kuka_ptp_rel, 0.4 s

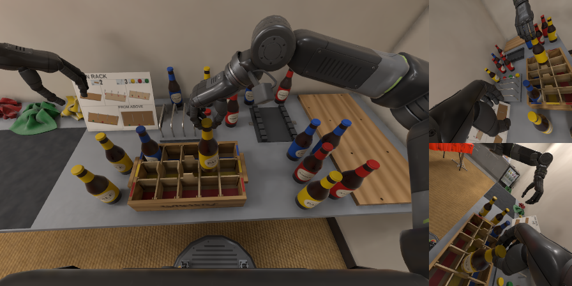R joints 95 33 -79 110 102 -61 -10, 376 20 1108, 4 4 -100, 4 100 5, 19, tips 15 31 124, 21 65 126, 4 64 126, -12 58 122, -28 60 109. L joints 93 77 -72 91 118 -77 -39, 443 381 1144, 5 -7 -100, -57 82 -9, 40, tips 15 -19 125, 21 -74 125, 4 -74 126, -13 -75 122, -28 -76 110. Torso joints 336. Base. Head 0 52. Camera 75 2 1420, 61 0 -79, 0 -100 0

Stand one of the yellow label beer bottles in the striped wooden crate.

R: PTP_REL {A1 -1.11, A2 0.21, A3 -1.29, A4 0.56, A5 -1.42, A6 1.46, A7 -0.11}
R: GRIP(4.1)
L: PTP_REL {A1 -0.07, A2 0.02, A3 -0.04, A4 0.03, A5 0.00, A6 0.08, A7 -0.05}
L: GRIP(40.2)
